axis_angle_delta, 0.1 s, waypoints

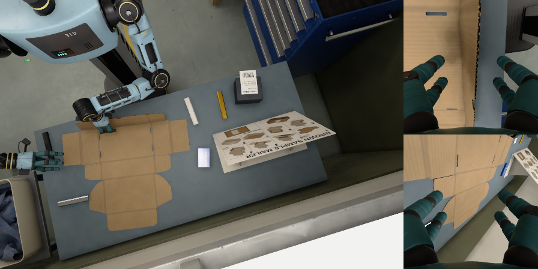R 472 -241 152, 23 76 -61, -8 64 76, 76, tips 18 -46 131, 19 46 131, -19 46 131, -19 -46 131. L 339 -28 65, 0 0 -100, -99 16 0, 72, tips 19 44 131, 19 -44 131, -19 -45 131, -19 44 131. Base. Camera 644 326 1110, -12 4 -99, 28 96 0

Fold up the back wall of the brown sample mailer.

right position: 0.0 0.0 0.0; gripper: 7.5; thumb: 0.0 0.0 0.0; index: 0.0 0.0 0.0; middle: 0.0 0.1 -0.1; ring: 0.0 0.0 0.0
left position: 0.0 0.0 0.0; rotation: -1.00 0.08 0.01 0.9; gripper: 6.9; thumb: 0.0 -0.5 0.0; index: 0.0 0.5 0.0; middle: 0.0 0.5 0.0; ring: 0.0 -0.4 0.0
base: 0.0 0.1 0.0
